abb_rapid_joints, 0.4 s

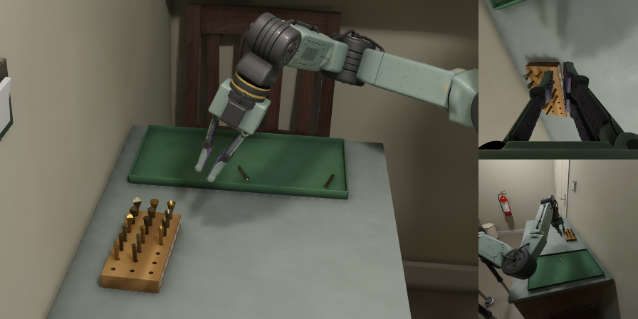R joints 46 84 -67 116 75 -99 -14, 741 82 114, 39 9 -92, -91 22 -36, 14. Torso joints 600. Base. Camera 635 1270 790, 4 -87 -49, -100 -7 4
MoveAbsJ [46.4,84.4,-67.3,116.1,75.3,-98.6,-14.3], vmax, fine, tool0;
g_MoveTo 14.0;
Set_torso [599.8];
Set_base [0.0,0.0,0.0];

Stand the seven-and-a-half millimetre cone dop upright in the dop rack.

MoveAbsJ [49.1,87.7,-68.6,113.7,82.6,-99.5,-0.3], vmax, fine, tool0;
Set_base [0.1,0.0,0.0];
